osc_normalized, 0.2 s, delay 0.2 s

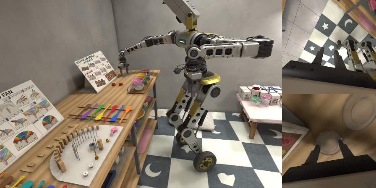R 486 -517 22, 0 0 -100, -88 -47 0, 61. L 265 420 166, 0 0 -100, -15 -99 0, 32. Base. Camera 675 1127 552, -18 -89 -43, -97 24 -9

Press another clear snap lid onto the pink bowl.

[0.000, -0.001, 0.012, 0.000, 0.000, 0.000, 0.18, 0.000, 0.000, 0.000, 0.000, 0.000, 0.000, 0.41, 0.000, 0.000, 0.000]
